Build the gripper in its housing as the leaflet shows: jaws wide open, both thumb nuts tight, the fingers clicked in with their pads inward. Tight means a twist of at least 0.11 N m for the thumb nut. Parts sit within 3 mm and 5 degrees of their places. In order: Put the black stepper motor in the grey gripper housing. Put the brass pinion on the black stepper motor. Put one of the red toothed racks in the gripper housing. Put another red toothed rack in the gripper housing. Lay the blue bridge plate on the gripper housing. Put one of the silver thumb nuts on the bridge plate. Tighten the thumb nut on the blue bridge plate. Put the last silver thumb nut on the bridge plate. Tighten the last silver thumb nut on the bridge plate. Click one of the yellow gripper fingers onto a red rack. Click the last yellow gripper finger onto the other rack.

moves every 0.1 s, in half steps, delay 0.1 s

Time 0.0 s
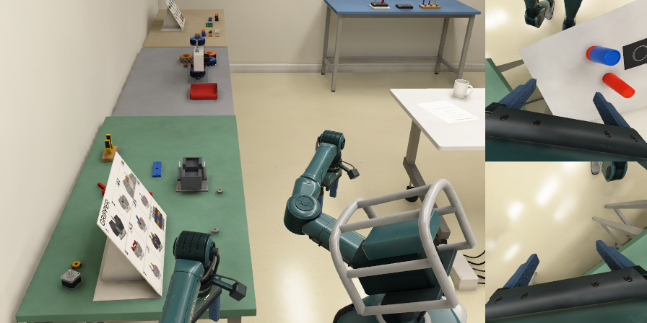C528 R566720597500600500450500413110e538685530 L478700441500600500450500413110e470679374

hold
R500498500 L500498500
R500490500e500490500 L500490500e500490500
R500478500e500478500 L500478500e500478500
R500468500e500468500 L500468500e500468500
R500462500e500462500 L500462500e500462500
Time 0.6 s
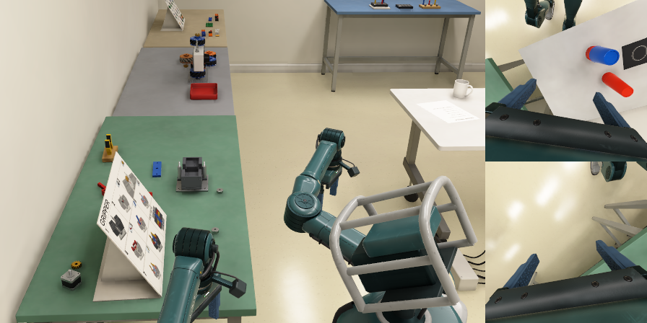C528 R566717597500600500450500413110e538682530 L478697441500600500450500413110e470676374

R500452500e500456500 L500452500e501456502
R500448500e503452501 L500446500e502454503
R500456500e500458500 L500456500e501460502
R500464500e500462500 L500464500e500462500
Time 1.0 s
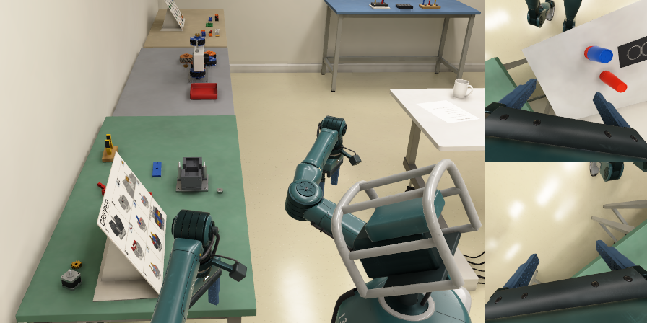C528 R566707597500600500450500413110e539673530 L478687441500600500450500413110e470667375

R500464500e500462500 L500466500e499462498
R500462500e500462500 L500462500e500462500
R500462500e500462500 L500462500e500462500
R500462500e500464500 L500464500e500462500
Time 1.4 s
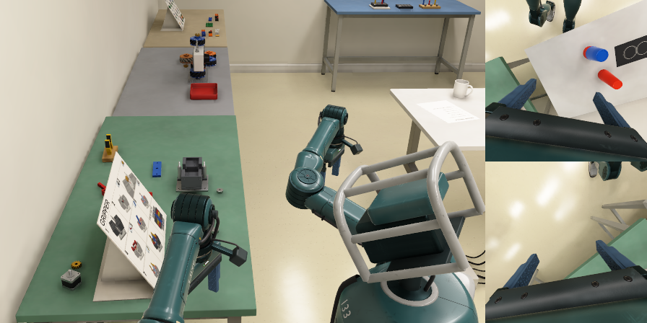C528 R566699597500600500450500413110e539664530 L478679441500600500450500413110e470659375

R500460500e500462500 L500462500e500462500
R500462500e500462500 L500460500e500462500
R500462500e500462500 L500462500e500462500
R500464500e500462500 L500464500e500462500
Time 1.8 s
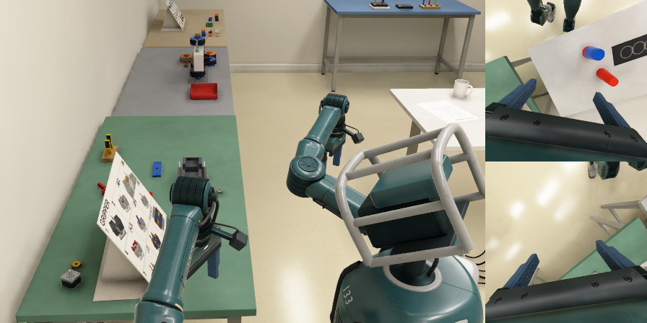C528 R566690597500600500450500413110e539656530 L478670441500600500450500413110e470650375

R500466500e500464500 L500466500e500464500
R500466500e500464500 L500464500e500464500
R500462500e500464500 L500462500e500464500
R500464500e500464500 L500464500e500464500
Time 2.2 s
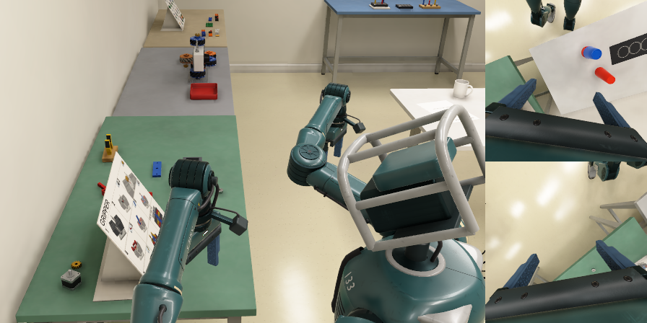C528 R566683597500600500450500413110e539648530 L478662441500600500450500413110e470642375

R500466500e500464500 L500466500e500464500
R500464500e500464500 L500464500e500464500
R500464500e500464500 L500464500e500464500
R500466500e500466500 L500466500e500464500
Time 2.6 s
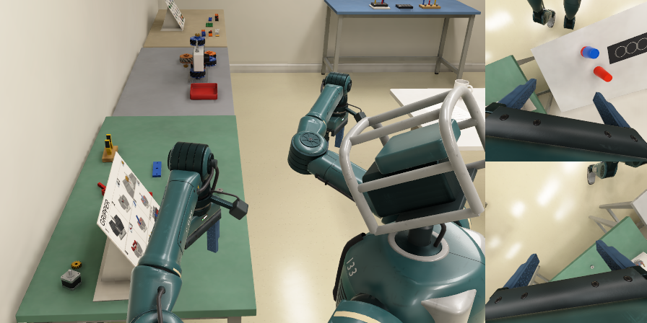C528 R566674597500600500450500413110e539640530 L478654441500600500450500413110e470634375

R500464500e500464500 L500466500e500464500
R500466500e498466501 L500468500e499466498
R500474500e497468499 L500474500e498468497
R500486500e497480499 L500484500e499478498
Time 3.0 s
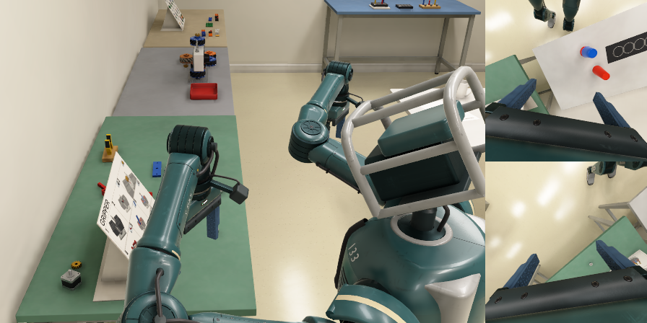C528 R566667597500600500450500413110e539632530 L478647441500600500450500414110e470626374

hold
hold
hold
hold
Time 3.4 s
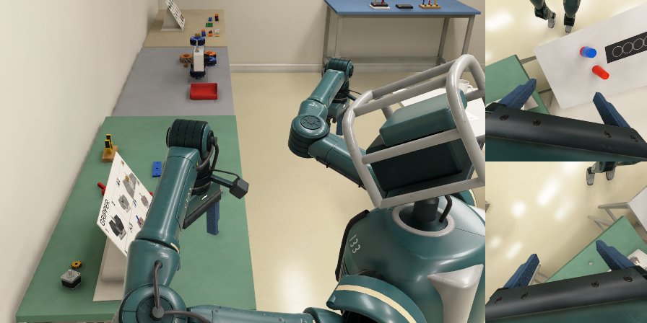C528 R566665597500600500450500413110e538630530 L478645441500600500450500413110e470624374

hold
hold
B502497496
B505493490
B508489484
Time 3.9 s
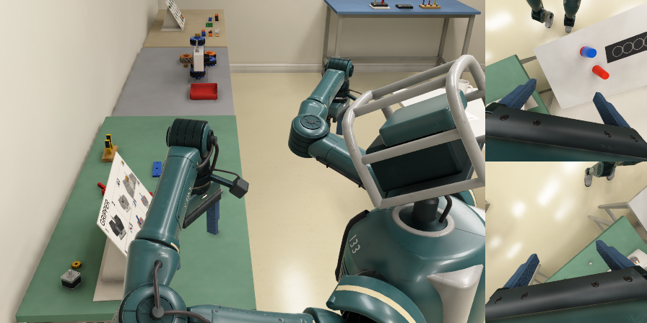C528 R567665598500600500450500414110e539630531 L478645441500600500450500414110e470624375

B511485478
B513481472
B516477467
B518474463
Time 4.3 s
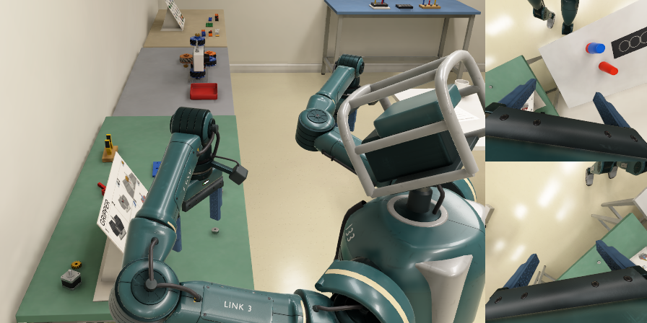C528 R577665606500600500444500417110e545630541 L478645455500600500444500417110e466624390

B520471459
B521468455
B523465451
B524464449
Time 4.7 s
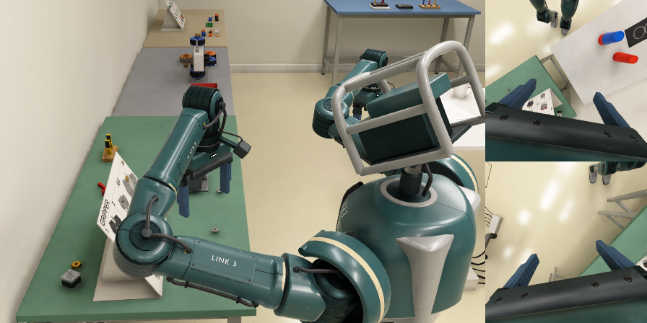C528 R598665621500600500434500424110e558630560 L481645483500600500434500425110e461624420

B524463447
B525461445
B525461445
B526461444
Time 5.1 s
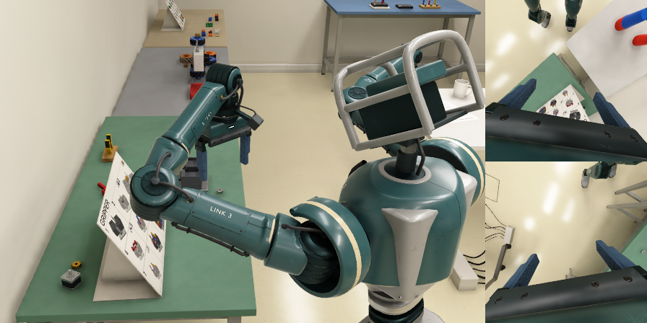C528 R628665635500600500423500436110e579630582 L491645519500600500423500436110e460624459

B526461445
B525463448
B523465450
B522466452
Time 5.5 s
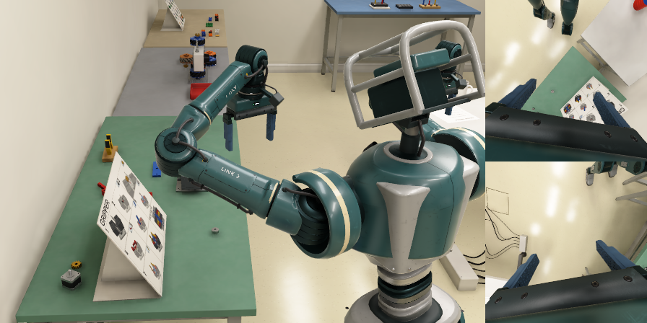C528 R661665646500600500414500450110e604630601 L507645554500600500413500450110e466624500

B521468455
B520471458
B517475463
B515478468
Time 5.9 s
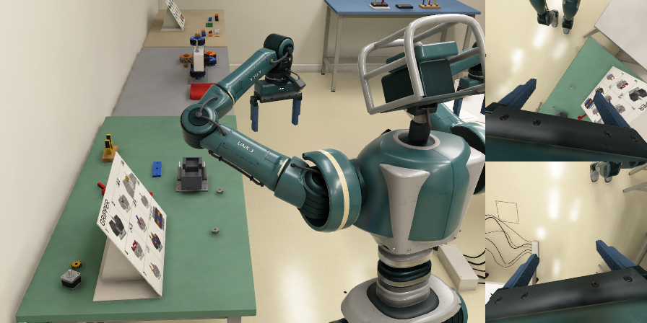C528 R690665649500600500407500462110e627630613 L524645580500600500407500463110e476624532

B513481473
B510485479
B507490485
B505494491
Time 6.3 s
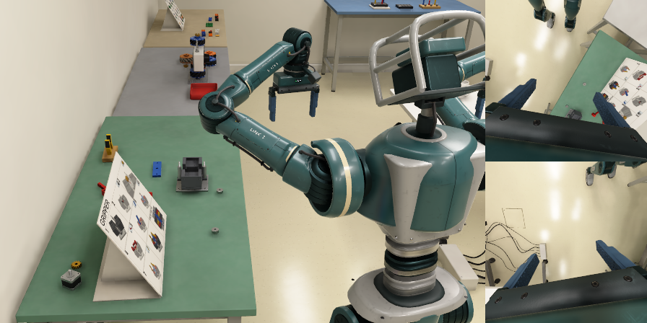C528 R707665649500600500405500470110e641630619 L536645594500600500404500471110e485624551

hold
B506501500
B515505502
B526507502
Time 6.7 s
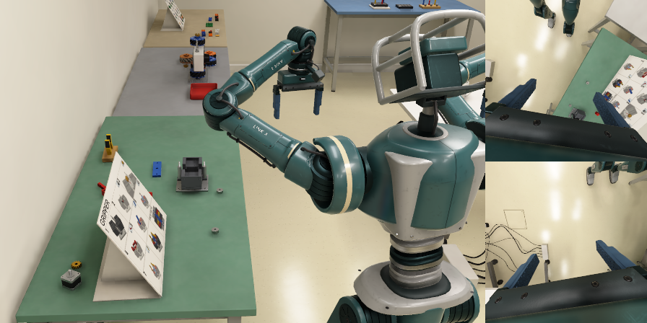C528 R710665650500600500404500472110e644630620 L538645597500600500404500472110e486624555

B535509503
B543512503
B550514504
B556516505
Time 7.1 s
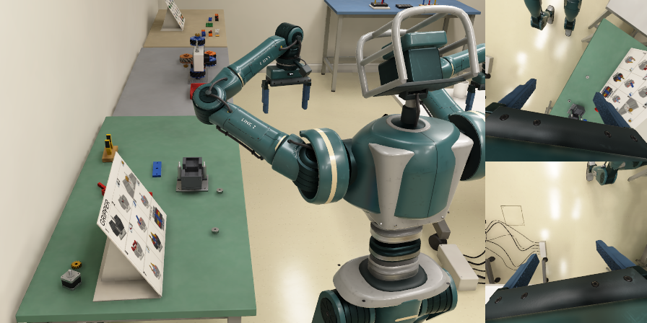C528 R701665663500600500404500471110e635630633 L530645609500600500404500471110e478624567

B561517505
B563517505
B563517505
B563518506
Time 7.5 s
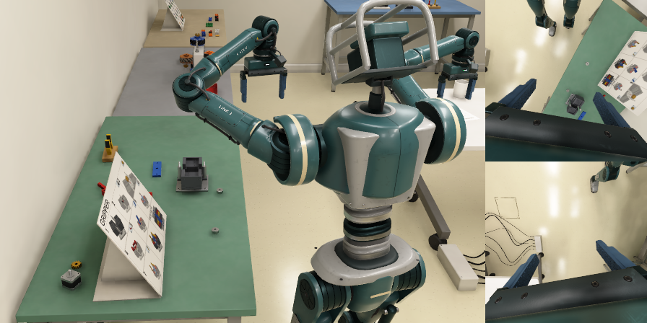C528 R684665688500600500405500470110e619630657 L513645631500600500405500470110e463624588

B562518506
B557516505
B553515504
B546513504
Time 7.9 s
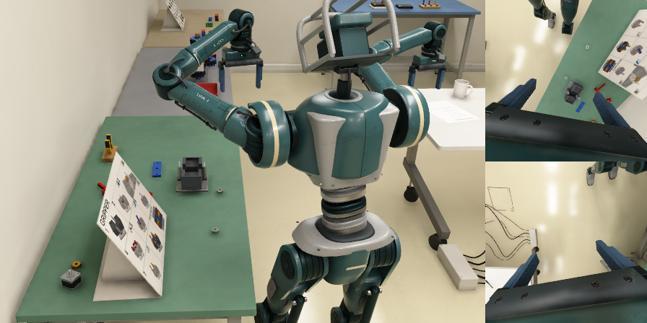C528 R666665713500600500405500468110e601630681 L496645654500600500405500468110e447624609

B538510503
B529508502
B520506502
B510503501
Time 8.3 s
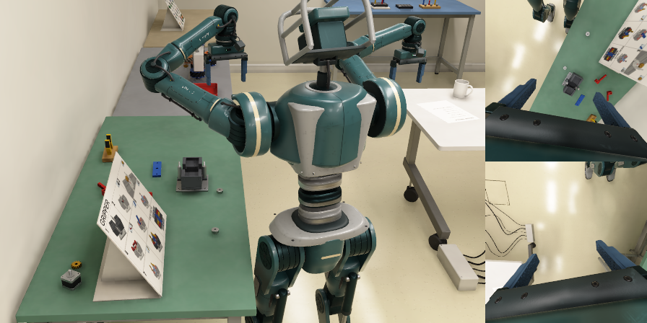C528 R655665729500600500406500467110e590630696 L486645668500600500405500467110e436624623

hold
hold
hold
hold
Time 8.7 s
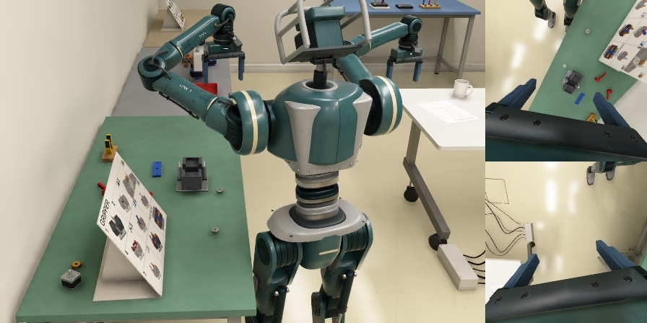C528 R654665731500600500406500467110e589630698 L484645670500600500406500467110e435624625

hold
E510502
E533508
E566515
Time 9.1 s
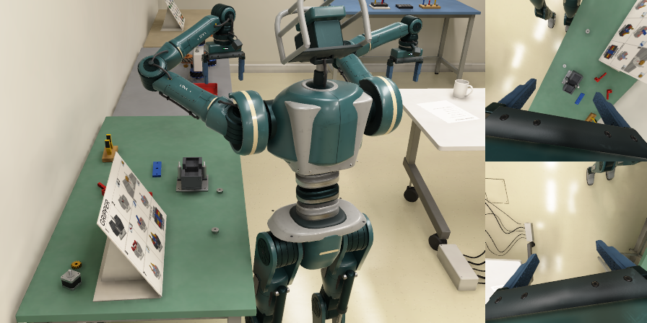C528 R653665731500600500406500467110e589630698 L484645670500600500406500467110e435624625

E598522
E620527
E627528
E617526
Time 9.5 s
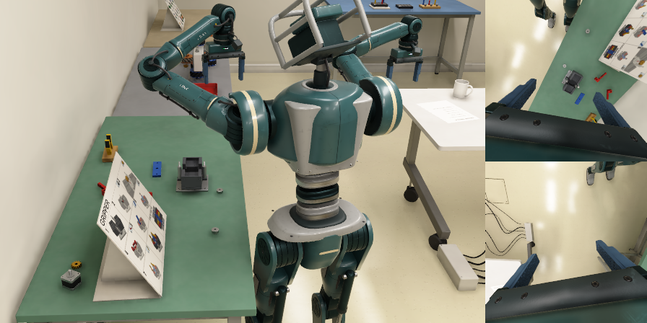C528 R653665731500600500406500467110e589630698 L484645670500600500406500467110e435624625

E591520
E555513
hold
hold
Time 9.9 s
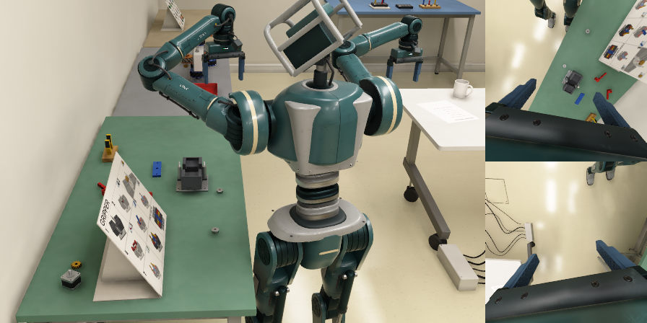C528 R653665731500600500406500467110e589630698 L484645670500600500406500467110e435624625

hold
hold
hold
hold
L477510492500496500460e487496473
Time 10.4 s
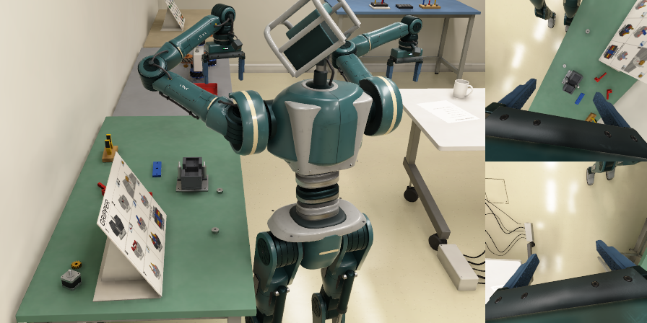C528 R653665731500600500406500467110e589630698 L484645670500600500406500467110e435624625

L451522481500490500460e473492440
L424532469500476500460e464492409
L404538457500462500463e464498392
L396540452500456500500e464520392
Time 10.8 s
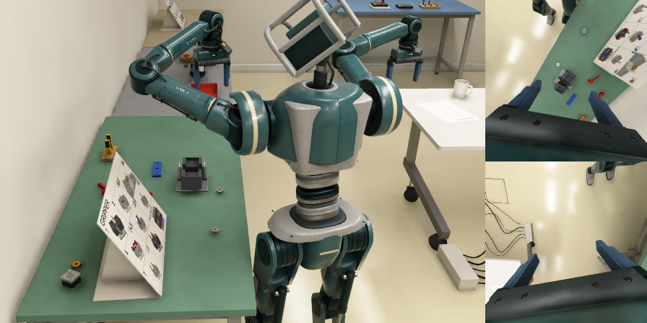C528 R653665731500600500406500467110e589630698 L472650665500600500411500455087e430622613

L395540450500454500500e469542405
L395542455500452500500e477550414
L395546457500452500500e486550419
L392546454500452500500
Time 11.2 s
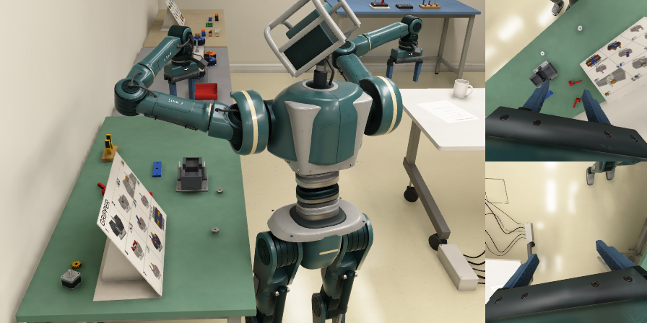C528 R653665731500600500406500467110e589630698 L449660655500600500432501427063e423630592

L389546451499452503500
L389544451499452503500
L389540453500452500500
L395540446500452500500
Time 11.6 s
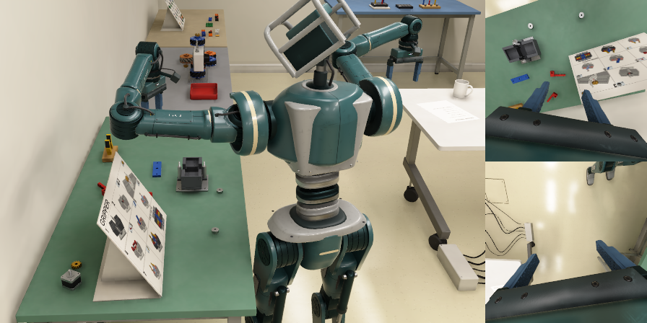C528 R653665731500600500406500467110e589630698 L424670644500600500463500407063e422640576

L402540437499452503500
L407536428499452503500
L413530421501454502500
L421528409500454500500
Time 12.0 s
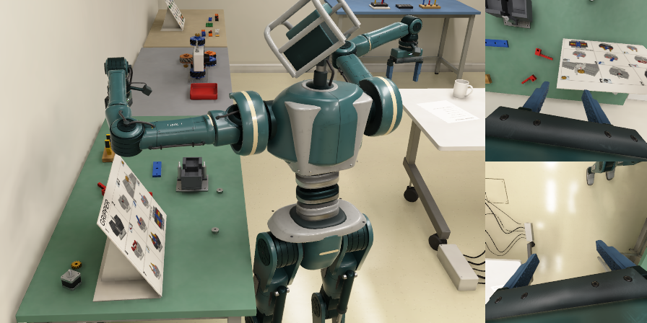C528 R653665731500600500406500467110e589630698 L403678630500600500499500400063e424647564

L429526397498452501500
L438524392498452501500
L446524390501452502500
L454526389501452502500e536496440
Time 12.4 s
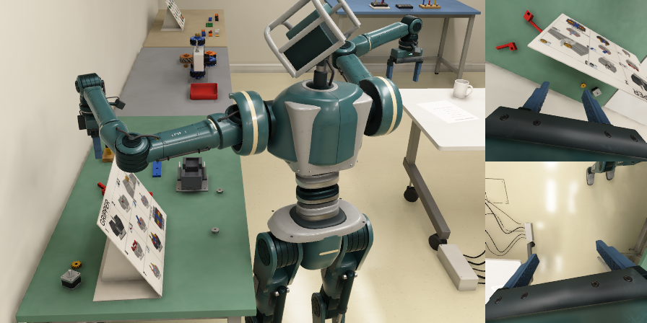C528 R653665731500600500406500467110e589630698 L388684607501600500534500406063e430653552

L461530391498454501500e536472442
L464534392498454501500e534474451
L463542396500452500500
L468560396500452500500
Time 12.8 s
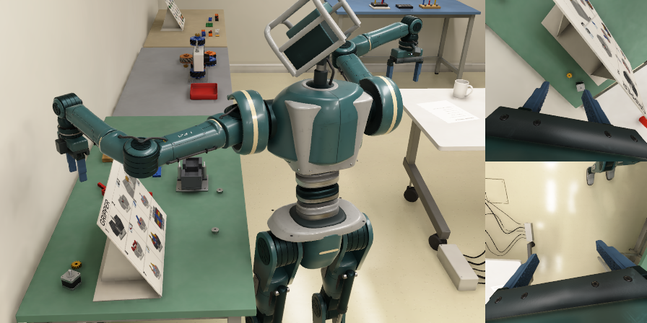C528 R654665731500600500406500467110e589629698 L379691583500600500565500424063e437650540

L473576399498454501500
L483586407499458503500e524516475
L493590421501464502500e525522477
L500586433500476500500e519522483
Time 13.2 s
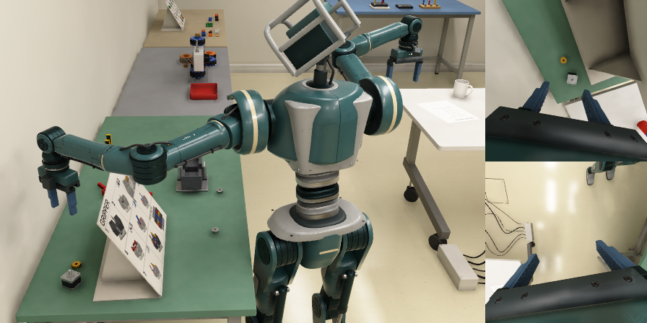C528 R653665731500600500406500467110e589629698 L375708562500600500587500451063e443651533

L502572447e513516490
L500554463e509512496
L500534478
L500516489
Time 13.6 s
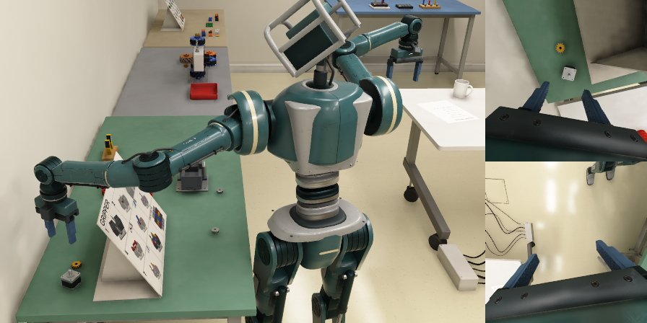C528 R653665731500600500406500467110e589630698 L375722551500600500590500457063e446655531

hold
hold
hold
hold
Le500492500
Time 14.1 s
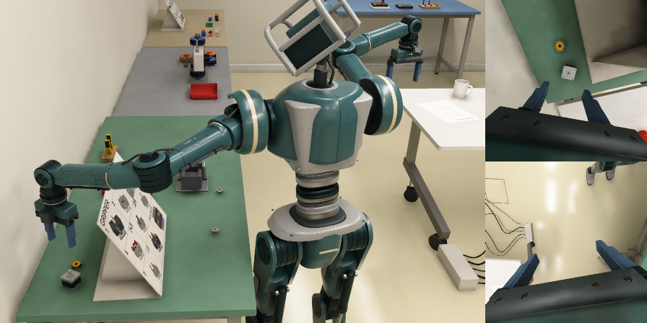C528 R653665731500600500406500467110e589629698 L375724550500600500590500457063e446656531

Le496476500
Le493460503
Le492458506
Re497496499 Le490456508
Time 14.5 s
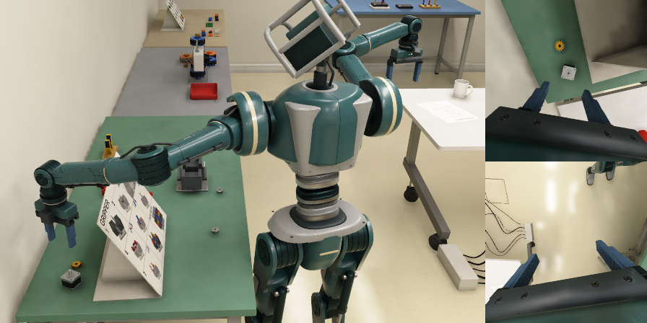C528 R653665731500600500406500467110e589630698 L375723550500600500590500457063e445651531

Le491462510
Le490462513
Le489462515
Le489468515
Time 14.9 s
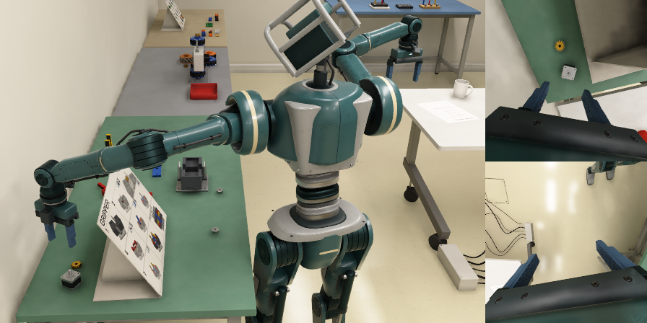C528 R653665731500600500406500467110e589629698 L375724550500600499590499457063e443642534

Le490466517
Le489468520
Le489470520
Le492476516
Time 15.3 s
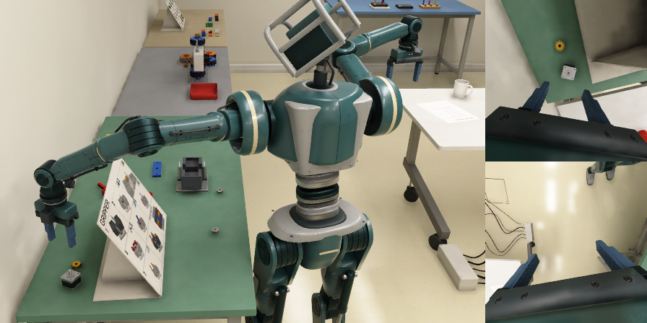C528 R653665731500600500406500467110e589629698 L375724550500600500590500457063e440635538

hold
hold
hold
L502520499
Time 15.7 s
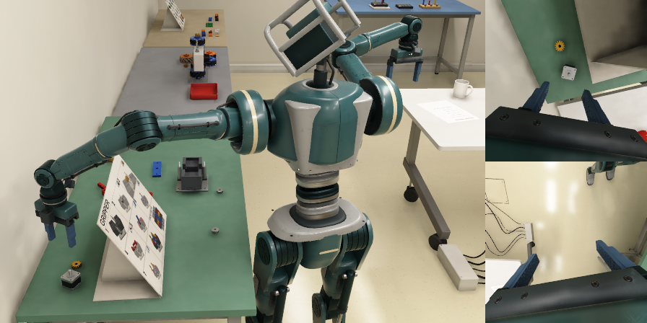C528 R653665731500600500406500467110e589629698 L375724550500600500590500457063e439632540

L503544497
L507562495
L508568494
L507564497501500502500
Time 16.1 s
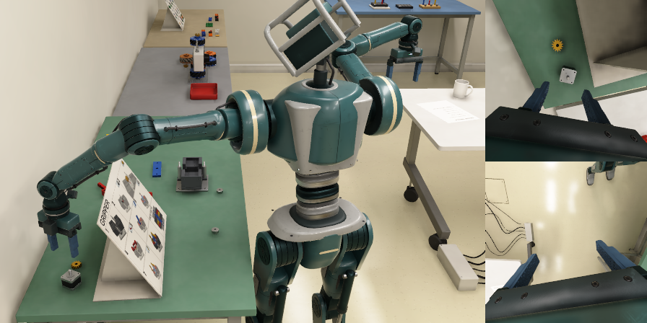C528 R653665731500600500406500467110e589629698 L376734550500600500590499457063e437635541

L506554500
L504536498
L501522497
L499510498
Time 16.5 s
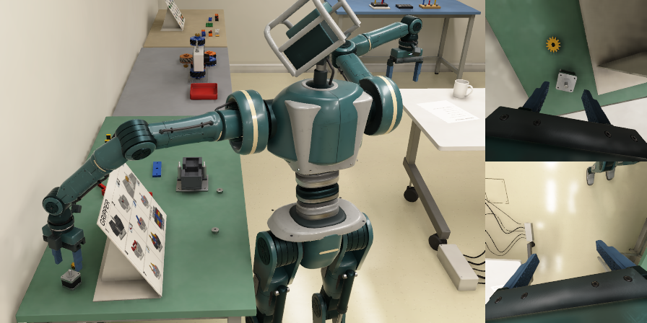C528 R653665731500600500406500467110e589629698 L377744549500600500590500457063e434640545

hold
hold
hold
L500514500
L498530501
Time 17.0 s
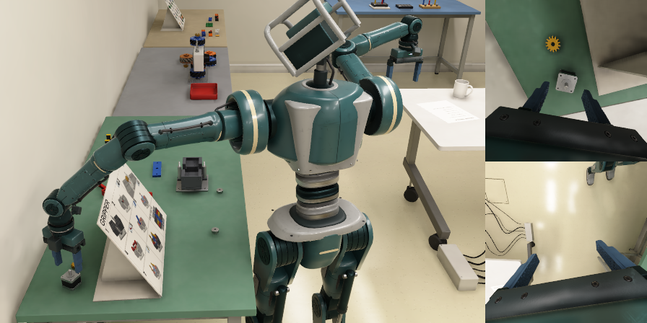C528 R653665731500600500406500467110e589629698 L377745549500600500590500457063e433641545

L499536503
L500534504
L502530504
L501522502
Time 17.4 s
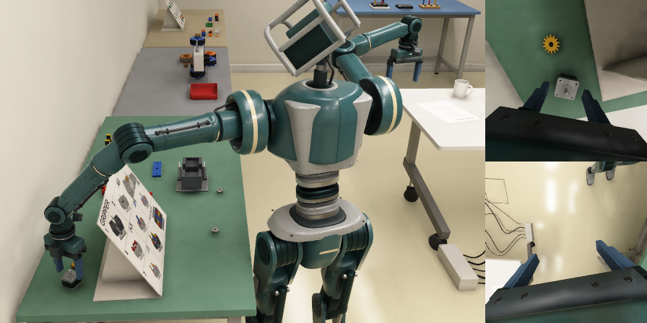C528 R653665731500600500406500467110e589629698 L377752550500600500590500457063e431645549

L499514498
L497508499
L500504500
hold
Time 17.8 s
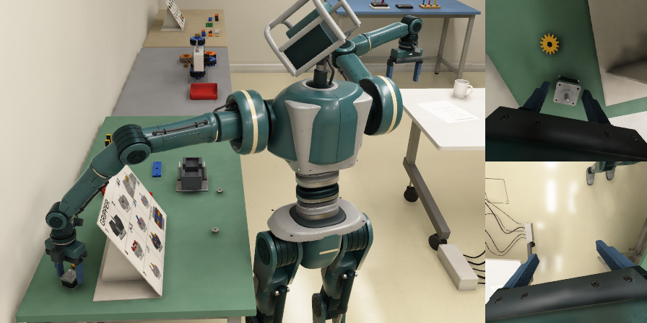C528 R653665731500600500406500467110e589629698 L376756550500600500590500457063e429647552

hold
L499500498500500500467
hold
hold
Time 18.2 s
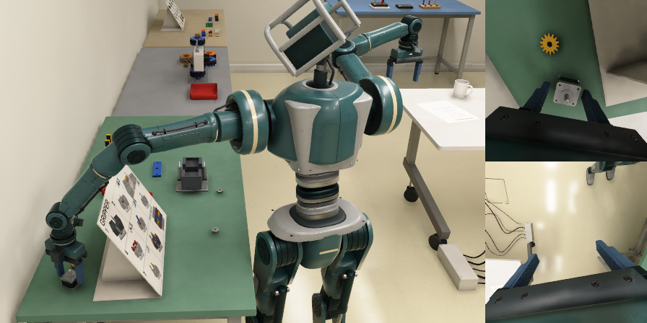C528 R653665731500600500406500467110e589629698 L376756550500600500590500457058e429647552

hold
hold
hold
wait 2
L500476506
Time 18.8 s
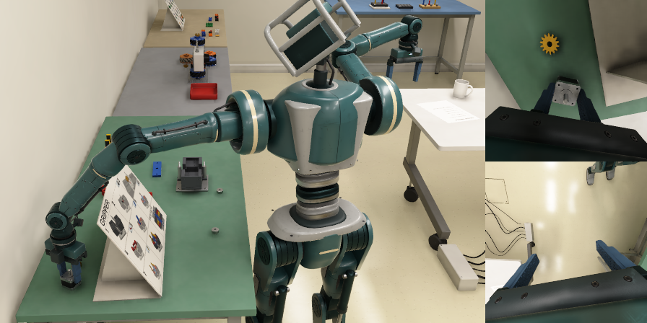C528 R653665731500600500406500467110e589629698 L376756550500600500590500457042e429647552

L500450515
L496424538500498500500
L494410570500496500500
L489410589500492500500
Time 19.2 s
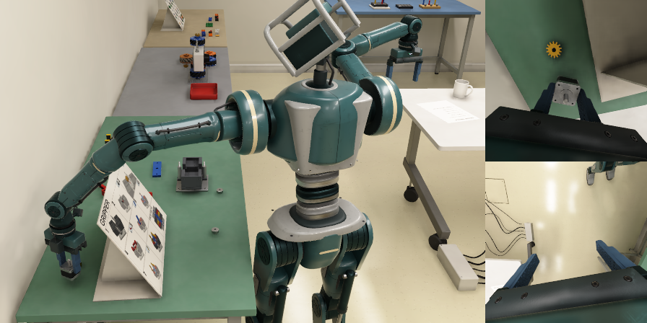C528 R653665731500600500406500467110e589629698 L376746554500600500590500457042e432641547

L486416597500490500500
L486418603500490500500
L488420607502490499500
L491428608502492499500
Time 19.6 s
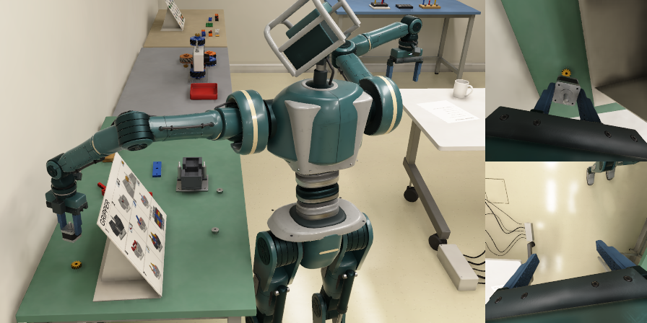C528 R653665731500600500406500467110e589629698 L374727575500600499593500463042e433635547

L494438606500492500500
L498446609500490500500
L503452616503490501500
L506460623503490501500
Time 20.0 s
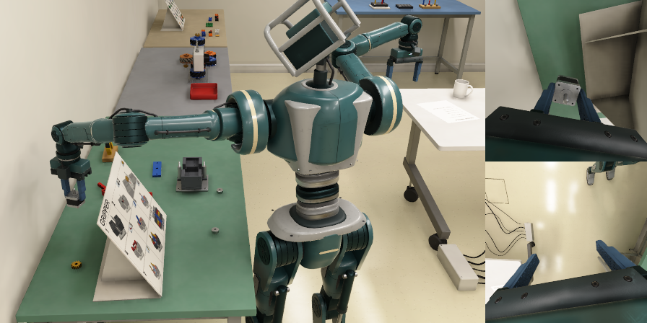C528 R653665731500600500406500467110e589629698 L373713598500600499595499470042e429638554

L505470628500490500500
L509478626500492500500
L515484626500492500500
L528490620501490502500
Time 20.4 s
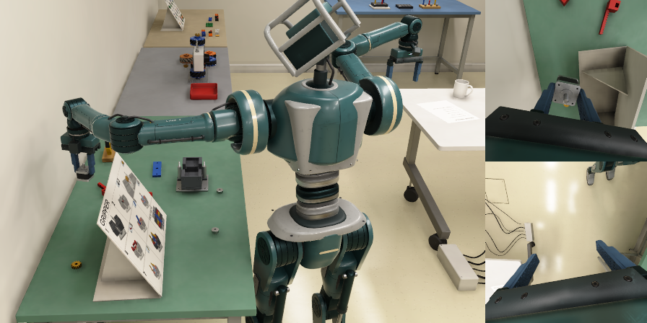C528 R653665731500600500406500467110e589629698 L374706625500600499597500477042e423649569

L542496617501490502500
L557498611502492499500
L567502604502492499500e501516565
L578510600500490500500e505514559
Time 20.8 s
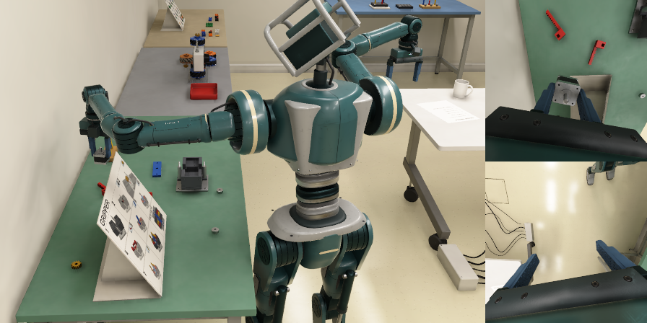C528 R653665731500600500406500467110e589629698 L383705651500600499599500484042e421657587

L586516592500490500500
L595522578500492500500
L604526563500492500500
L612526555502490499500
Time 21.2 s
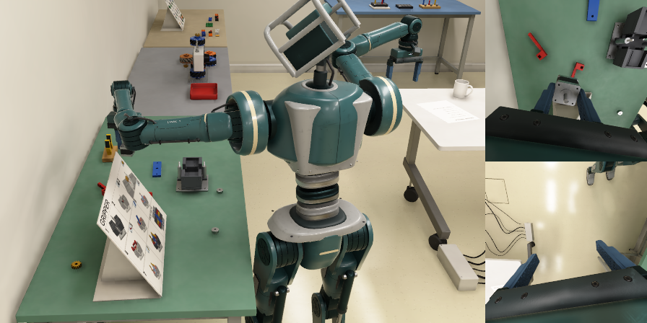C528 R653665731500600500406500467110e589629698 L402709671500600499600500491042e423661599

L616524556502490499500
L615524558500490500500
L615528558500490500500
L605536556500492500500
